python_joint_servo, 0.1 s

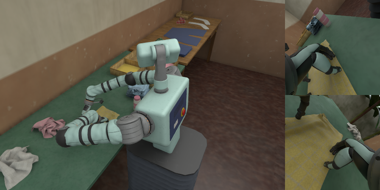R joints 73 21 -75 46 130 -61 -52, 562 -5 13, 0 0 -100, 0 100 0, 35, tips 12 15 105, 18 63 105, 4 63 106. L joints 73 38 -89 96 96 -37 -15, 414 -4 13, 0 0 -100, 1 100 0, 35, tips 13 -15 105, 18 -63 105, 4 -63 105. Torso joints 252. Base. Camera -245 737 1016, 37 -71 -60, -88 -47 2
right.servo_j([1.278, 0.370, -1.309, 0.805, 2.269, -1.060, -0.902])
right.gripper.move(0.035)
right.move_thumb(0.012, 0.015, 0.105)
right.move_index(0.018, 0.063, 0.105)
right.move_middle(0.004, 0.063, 0.106)
left.servo_j([1.269, 0.672, -1.561, 1.668, 1.683, -0.651, -0.265])
left.gripper.move(0.035)
left.move_thumb(0.013, -0.015, 0.105)
left.move_index(0.018, -0.063, 0.105)
left.move_middle(0.004, -0.063, 0.105)
torso.move(0.252)
base.move(0.000, 0.000, 0.000)

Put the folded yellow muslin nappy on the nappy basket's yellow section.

right.servo_j([1.274, 0.362, -1.306, 0.790, 2.270, -1.062, -0.911])
right.gripper.move(0.036)
left.servo_j([1.264, 0.666, -1.561, 1.659, 1.684, -0.649, -0.273])
left.move_thumb(0.013, -0.015, 0.104)
left.move_middle(0.004, -0.064, 0.105)
